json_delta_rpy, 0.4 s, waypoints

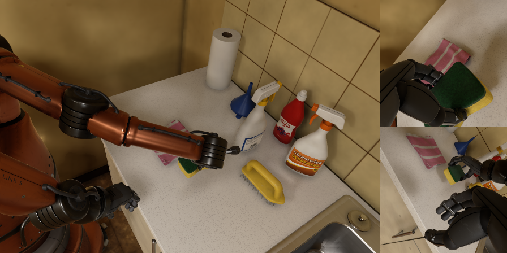R 449 -30 142, 0 0 -100, 47 88 0, 27, tips 13 19 105, 18 59 105, 3 59 105, -11 59 102. L 591 215 66, 9 8 -99, 65 -76 -1, 45, tips 13 -10 105, 17 -67 105, 3 -67 105, -11 -64 102. Camera 631 -305 768, -9 68 -73, 97 22 8

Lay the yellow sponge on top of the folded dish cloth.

{"right": {"position": {"x": -0.2, "y": 0.0, "z": 0.1}, "grip": 0.34, "thumb": {"thumb_x": -0.3, "thumb_y": -0.5, "thumb_z": -0.3}, "index": {"index_x": 0.0, "index_y": 0.7, "index_z": -0.4}, "middle": {"middle_x": -0.1, "middle_y": 0.7, "middle_z": 0.0}, "ring": {"ring_x": -0.4, "ring_y": 0.0, "ring_z": -0.3}}, "left": {"position": {"x": -34.9, "y": 35.5, "z": 7.0}, "rotation": {"roll": 0.0, "pitch": 0.1, "yaw": 2.1}, "grip": 0.39, "thumb": {"thumb_x": -1.0, "thumb_y": -4.3, "thumb_z": -0.1}, "index": {"index_x": 0.0, "index_y": 1.7, "index_z": -0.1}, "middle": {"middle_x": 0.1, "middle_y": 1.3, "middle_z": -0.7}, "ring": {"ring_x": 0.2, "ring_y": 2.6, "ring_z": -0.6}}}
